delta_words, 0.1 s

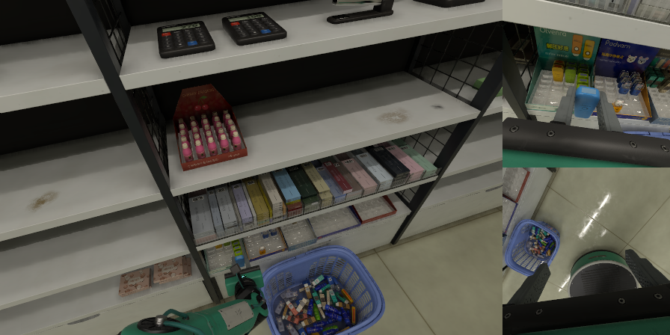R 668 384 302, 0 100 0, 88 0 -48, 110. L -93 804 387, -21 41 89, 97 0 23, 30. Camera 1234, -5 69 72, 100 7 0

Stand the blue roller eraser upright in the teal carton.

R right 0 tipaway 0 L left 41 down 29 away 10 tipnear 1 ccw 2 close 6
